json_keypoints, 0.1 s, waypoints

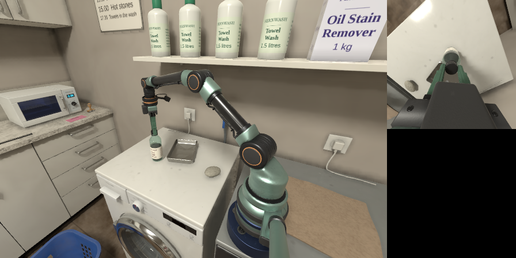R 528 -148 173, 0 0 -100, 78 -62 0, 30. Camera 23 379 537, 42 -79 -45, -88 -47 0
{"arm": {"points": [528.1, -147.8, 292.5, 508.3, -132.1, 172.5, 547.8, -163.5, 172.5]}}

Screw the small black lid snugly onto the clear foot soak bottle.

{"arm": {"points": [528.3, -147.6, 287.5, 521.4, -140.2, 167.6, 535.0, -154.8, 167.5]}}
